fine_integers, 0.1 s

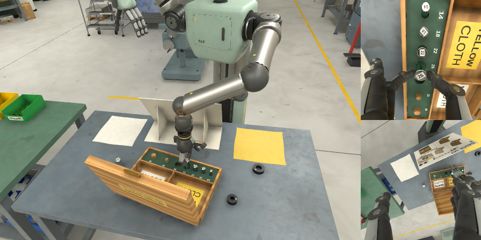R 417 -250 608, 0 0 -100, 0 100 0, 126, tips 0 -75 145, 23 74 147, 0 74 147, -23 74 147. L 527 81 80, 0 0 -100, 99 14 0, 19, tips 0 19 144, 23 -86 142, 0 -18 146, -23 -84 143. Base. Camera 1169 538 919, -64 -47 -61, -55 83 -7
41665,-25028,60807,-6,-31394,-8,12610,0,-7530,14509,2303,7363,14674,0,7363,14674,-2303,7363,14674,52680,8067,8024,-20594,-23647,-16,1926,0,1894,14402,2303,-8616,14187,0,-1803,14608,-2303,-8422,14298,0,0,0

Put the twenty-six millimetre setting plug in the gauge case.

41664,-25023,60810,-6,-31406,-3,12610,0,-7528,14510,2303,7360,14675,0,7360,14675,-2303,7360,14675,52703,8042,7554,-20600,-23669,2,459,0,165,13649,2303,-8917,13958,0,894,13319,-2303,-8892,13971,10,-9,-1
